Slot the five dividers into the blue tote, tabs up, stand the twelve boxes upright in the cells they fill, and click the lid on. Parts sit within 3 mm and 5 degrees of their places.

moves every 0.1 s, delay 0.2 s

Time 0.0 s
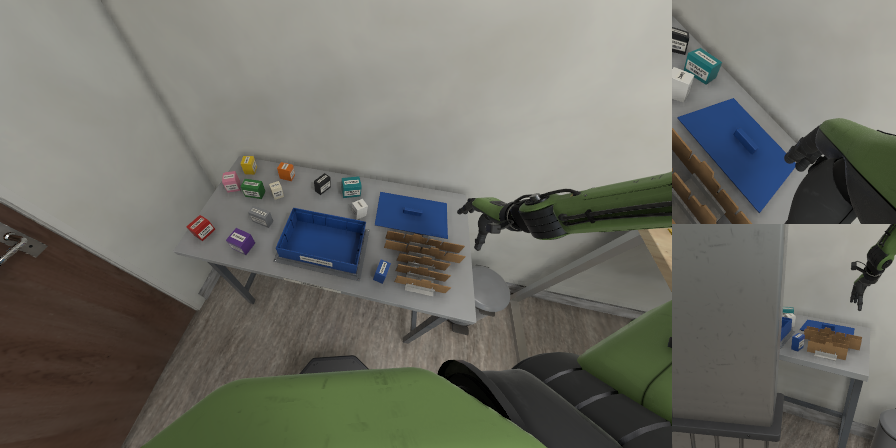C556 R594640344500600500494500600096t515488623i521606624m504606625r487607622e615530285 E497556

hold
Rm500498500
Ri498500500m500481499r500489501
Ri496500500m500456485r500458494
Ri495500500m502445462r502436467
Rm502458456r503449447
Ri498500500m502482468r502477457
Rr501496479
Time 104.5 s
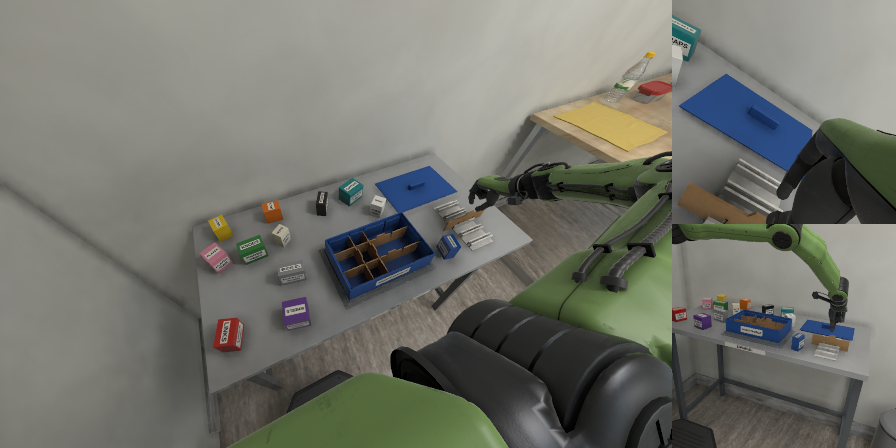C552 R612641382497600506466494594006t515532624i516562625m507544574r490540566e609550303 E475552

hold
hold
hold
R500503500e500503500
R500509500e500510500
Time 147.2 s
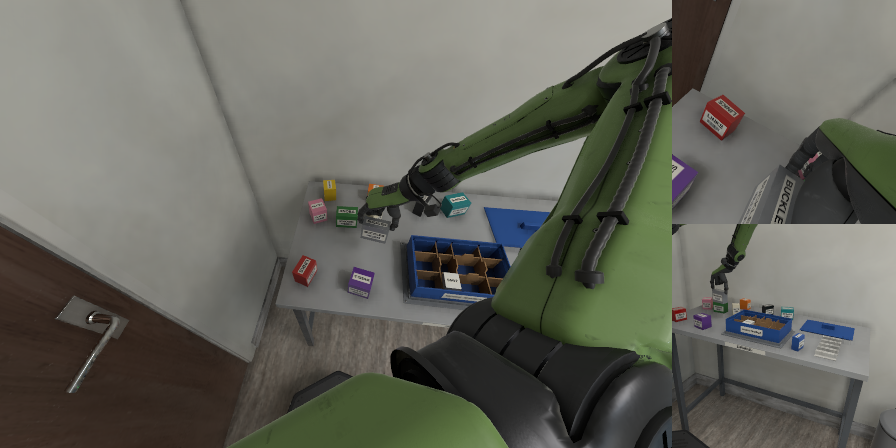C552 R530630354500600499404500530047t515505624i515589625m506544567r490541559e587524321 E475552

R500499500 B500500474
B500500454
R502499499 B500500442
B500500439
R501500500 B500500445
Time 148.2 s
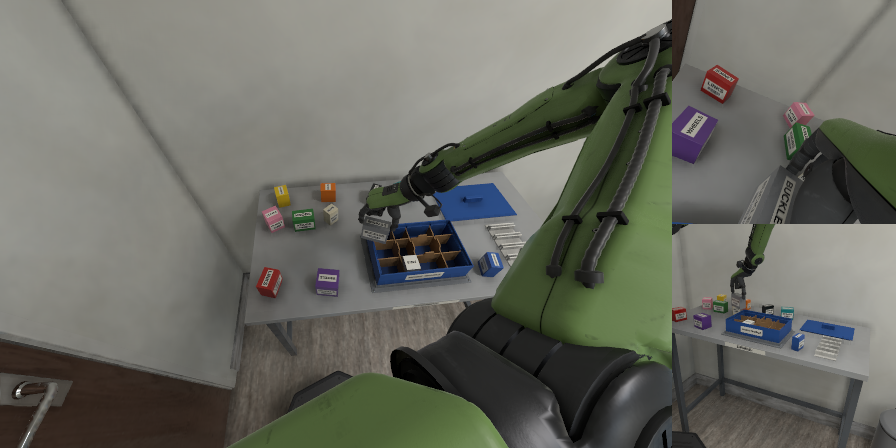C552 R531630354500600499404500530047t515505625i514589626m506544567r490541559e587525321 E475552

hold
hold
R507501505500496500500
R516502511500492500500
R528504518500489500500
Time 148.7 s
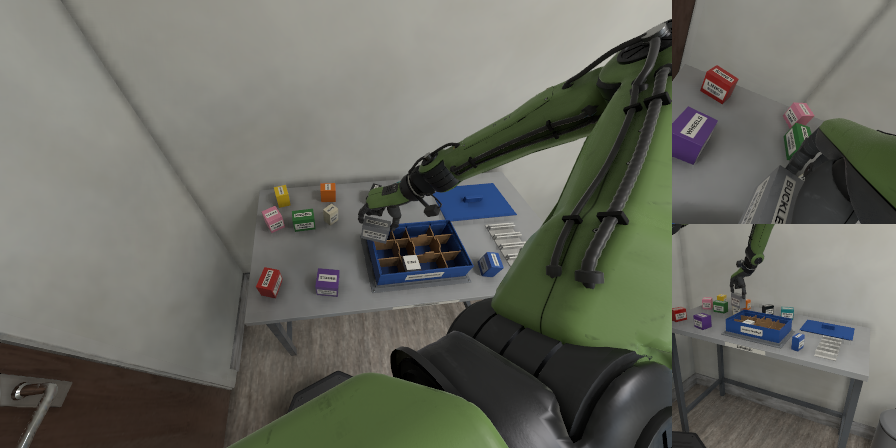C552 R531630354500600499404500530047t514505624i515589625m506544567r490541559e588524321 E475552

R538504520500486500500
R546505519500485500500
R549504516501486500500
R551505512501487500500
R552505509501488499500
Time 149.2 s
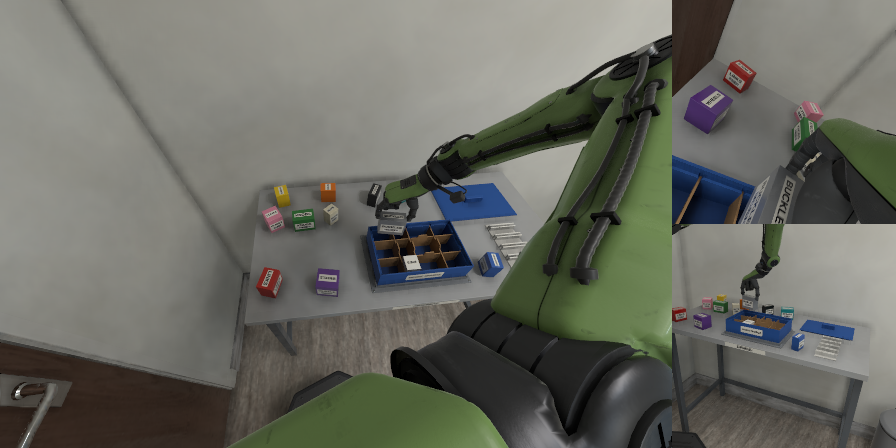C552 R548632363500600500400500507047t514505624i515589625m506544567r490541559e590530321 E475552

R545503506501491499500
R533502504500493499500
R517501502
R506500501
R500499500
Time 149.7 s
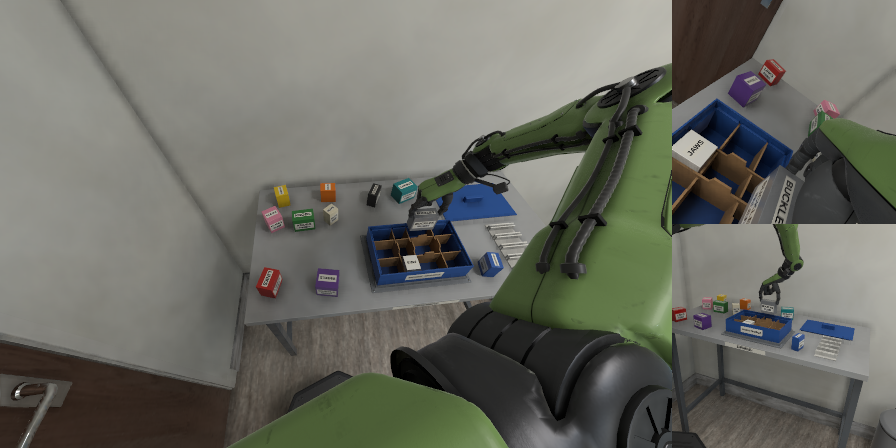C552 R570633367499600501401499490047t514505624i515589625m506544567r490541559e592536320 E475552

hold
R499500500501500499500
R498501500
R496502499501501499500t501506501
hold
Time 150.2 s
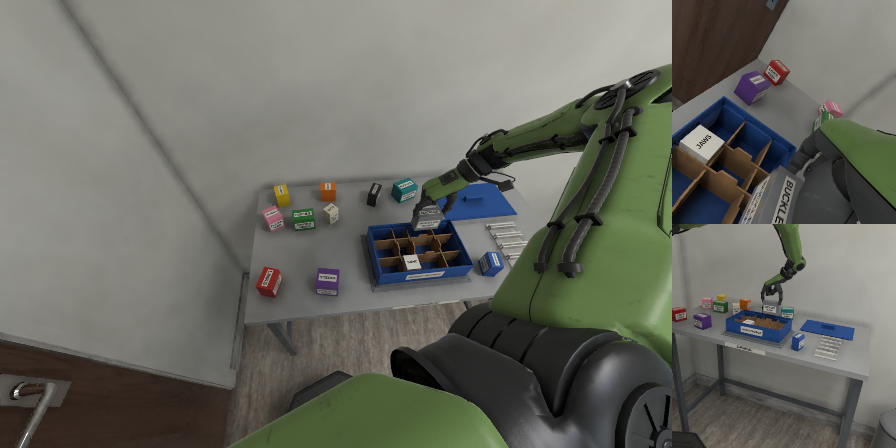C552 R571634367500600501401500490047t514505624i515589625m506544567r490541559e592536321 E475552

hold
hold
hold
hold
hold
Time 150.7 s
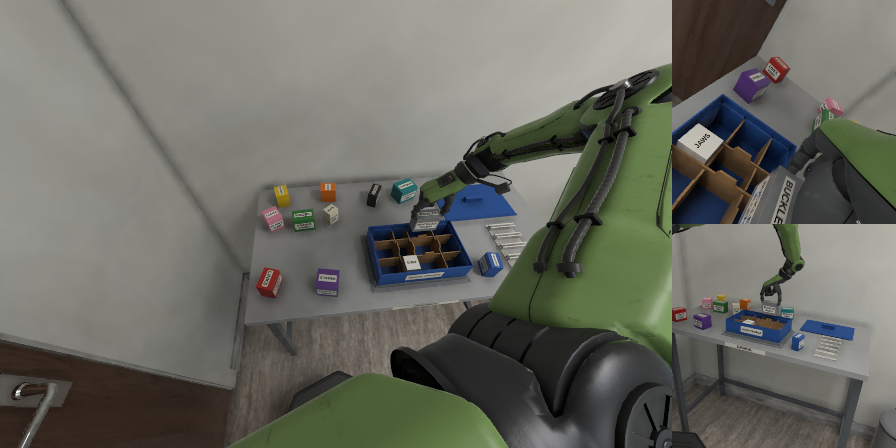C552 R570634367501600502400501491047t515505625i515589625m506544567r490541559e592536321 E475552

R501499500
hold
hold
R500500499500500500500
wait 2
R499499500500499500500
R498498500
hold
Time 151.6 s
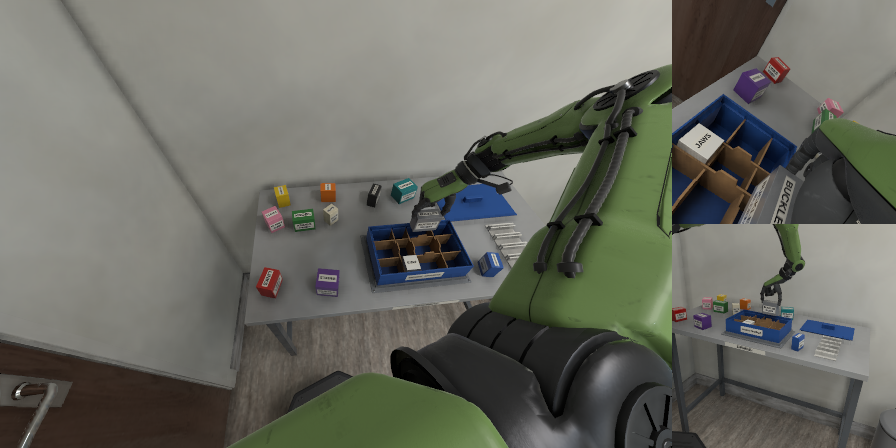C552 R570634367500600502400501491047t515505625i515589625m506544567r490541559e592536321 E475552

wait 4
R500500500
hold
R500501500
hold
R499502500e500503500
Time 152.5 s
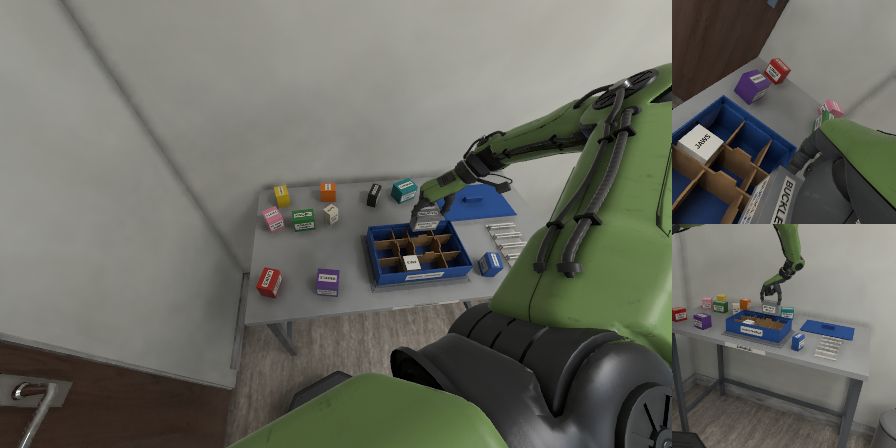C552 R570634367501600502401501490047t515505625i515589625m506544567r490541559e592536321 E475552

R499502500e500504500
R500502500e500504500
R500502500e500502500
R500503500e500503500
R500503500e500504500
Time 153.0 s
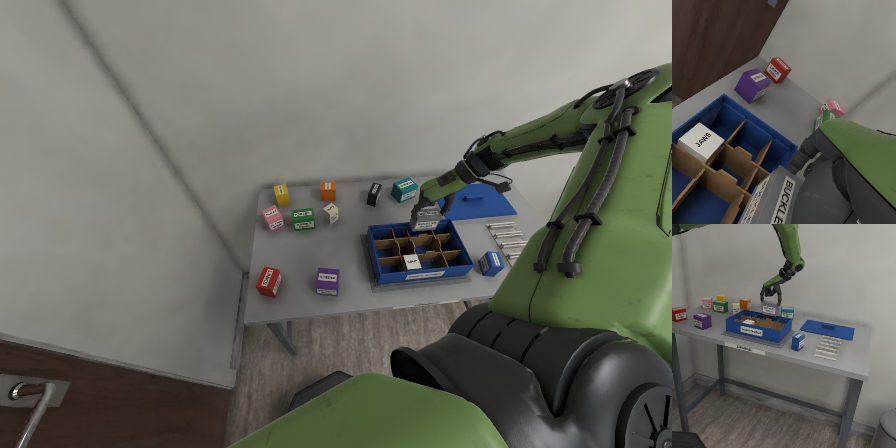C552 R570634367500600502401500490047t515505625i515589625m506544567r490541559e592536321 E475552

R500503500e500504500
R499503500e500504500
R499504500e500504500
R500504500e500504500
R500504500e500504500
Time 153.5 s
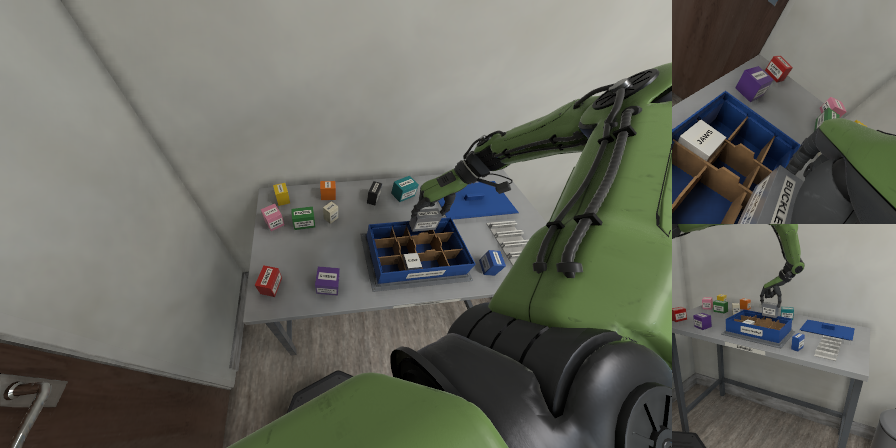C552 R570634367500600502401501490047t515505625i515589625m506544567r490541559e592536321 E475552

R500504500e500505500
R499505500e500505500
R500505500e500505500
R500505500e500505500
R500505500e500505500
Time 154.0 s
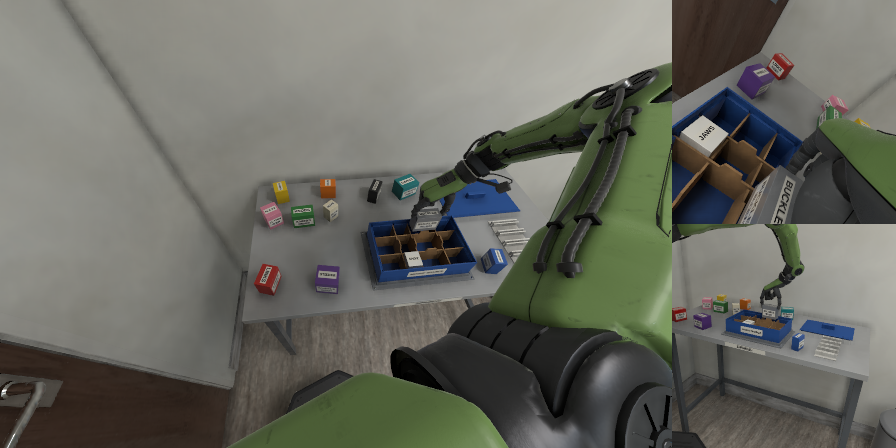C552 R570634367500600502401501490047t515505625i515589625m506544567r490541559e592536321 E475552

R499505500e500505500
R499505500e500505500
R500505500t499506500e500505500
R500505500e500506500
R500505500e500506500
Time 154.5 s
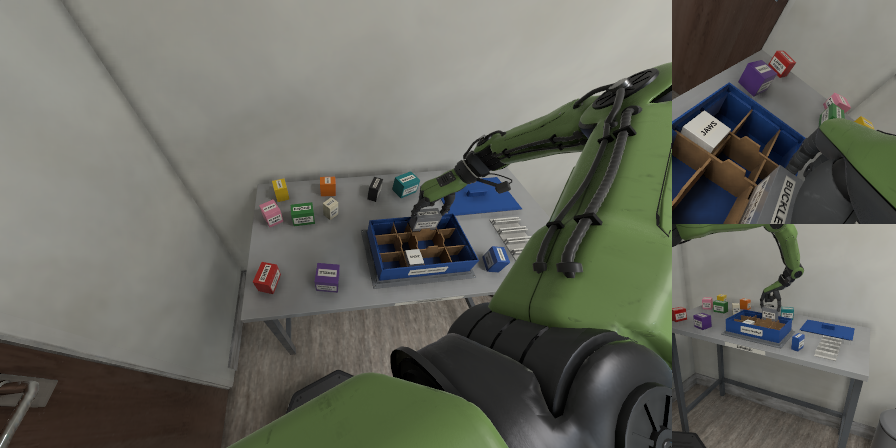C552 R570634367500600502401501490047t515505625i515589625m506544567r490541559e592536321 E475552

R500505500e500506500
R500505500e500505500
R499506500e500506500
R499506499e500506500
R500505500e500506500
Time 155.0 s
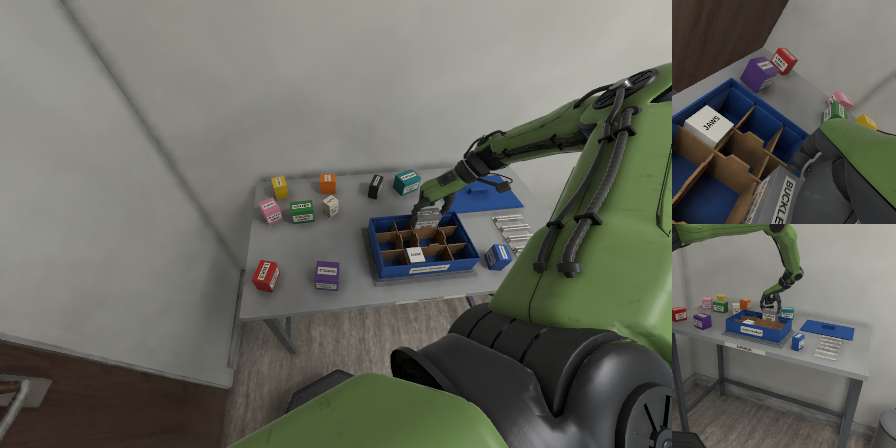C552 R570634367500600502401501490047t514505624i515589625m506544567r490541559e592536321 E475552

R500505500e500505500
R500505500e500506500
R500505500e500505500
R500505500e500505500
R499505500e500505500
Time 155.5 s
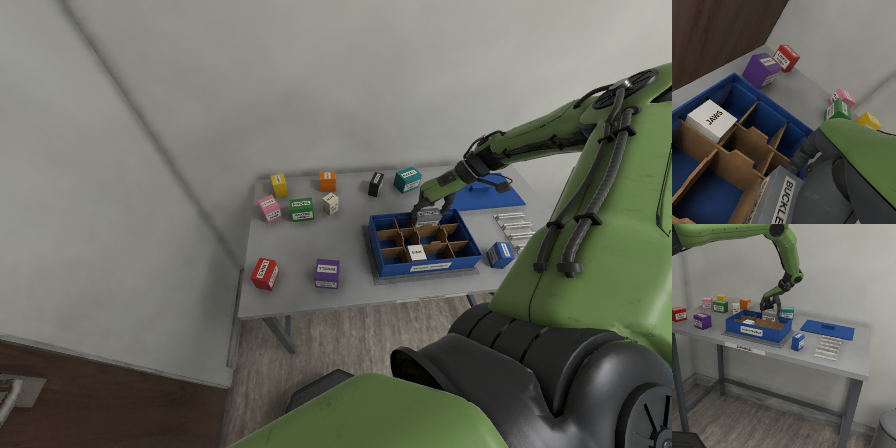C552 R570634367500600502401501490047t514505624i515589625m506544567r490541559e592536321 E475552

R499504500e500505500
R500504500t501506500e500504500
R500504500e500504500
R500504499e500504500
R500504500e500504500
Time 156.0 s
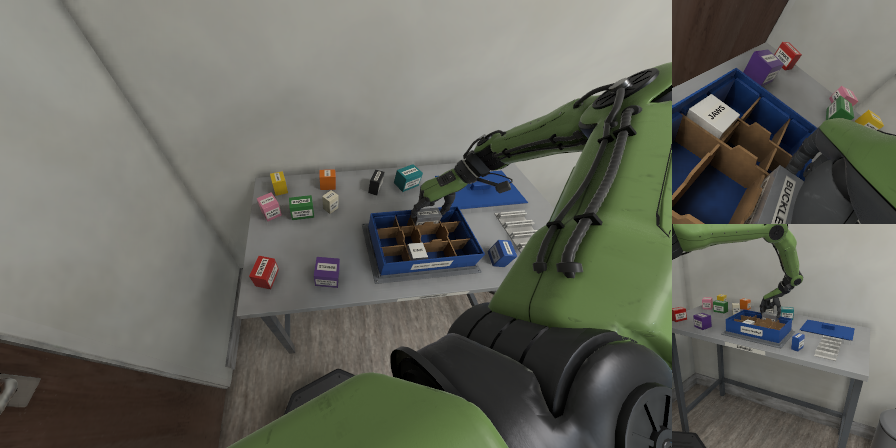C552 R570634367500600502401501490047t514505624i515589625m506544567r490541559e592535321 E475552

R500503500
R500503500
R499503500e500503500
R499503500
R499502500
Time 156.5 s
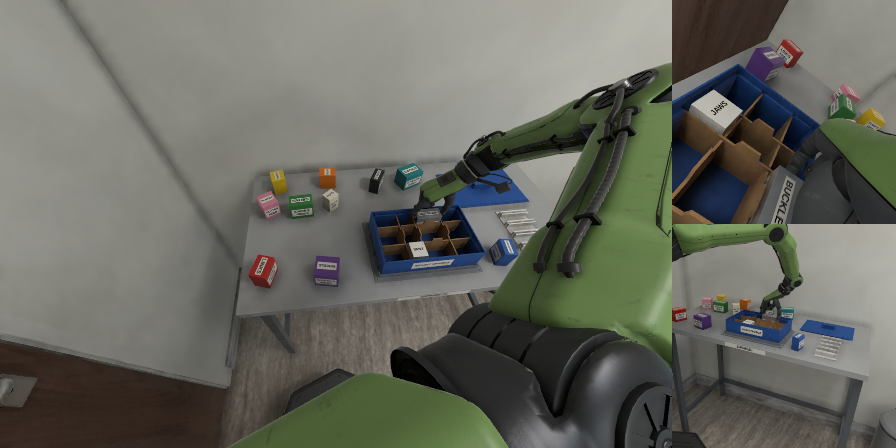C552 R570634367501600502401501490047t515505624i515589625m506544567r490541559e592536321 E475552

R500501500
R500502499e500503500
R500502500e500503500
hold
hold
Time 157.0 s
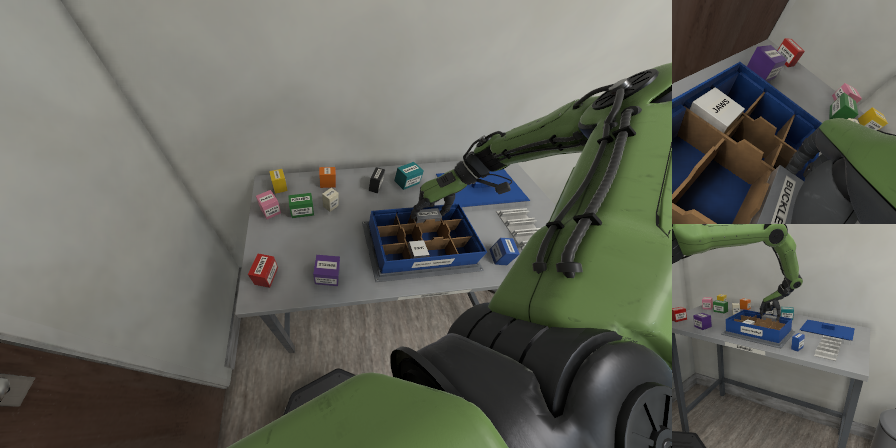C552 R570634367500600502401501490047t515505624i515589625m506544567r490541559e592536321 E475552

R500500500
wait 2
Rt500504500i500497500
Rt500501500i500499500
Rt500499500i500501500
Rt500497500i500502500
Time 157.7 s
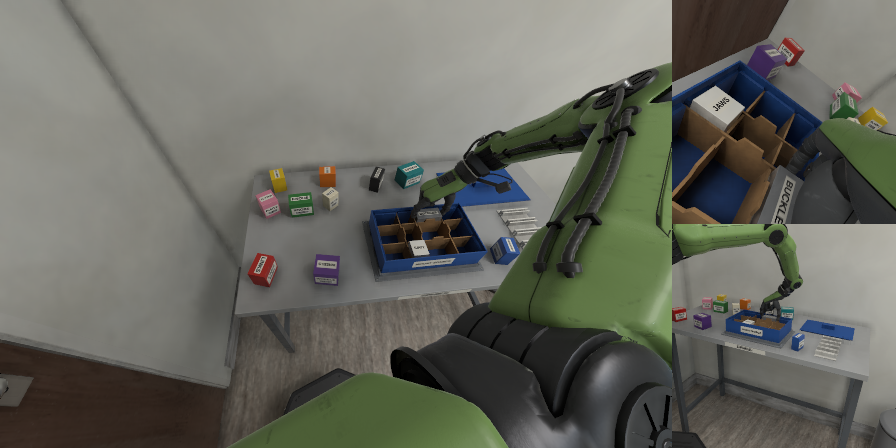C552 R570634367501600502401501490047t515505624i515590625m506544567r490541559e592536321 E475552

Rt500496500i500504500
R499500500t500496500
Rm500500503r500499502
Ri500501500m500500505r500499505
R500500500m500500506r500499505
